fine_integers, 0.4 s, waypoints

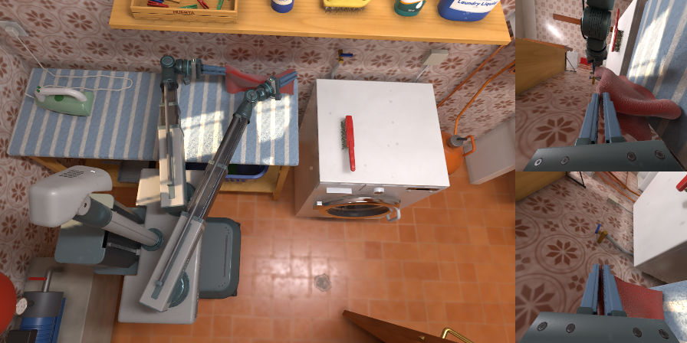R 513 732 190, 79 60 -10, 16 -35 -92, 8. L 197 739 190, 100 0 -10, -9 -26 -96, 8. Camera 348 -144 1400, 1 33 -95, 100 3 2
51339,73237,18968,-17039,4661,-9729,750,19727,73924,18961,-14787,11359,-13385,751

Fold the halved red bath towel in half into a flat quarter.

51308,65910,16701,-17801,6102,-10187,519,19817,66475,16665,-15542,12096,-12918,588
